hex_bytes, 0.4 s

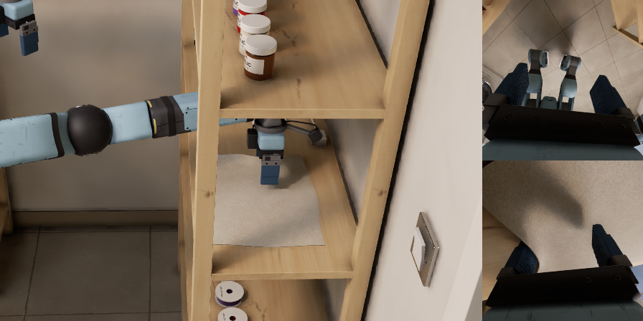R 121 1075 1423, 1 99 -14, 8 -14 -99, 81. L -449 871 1583, 0 100 0, 76 0 -64, 94. Camera 2002, 4 60 80, 100 -6 0

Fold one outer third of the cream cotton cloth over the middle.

80278980A86C807802705800800800800800800000
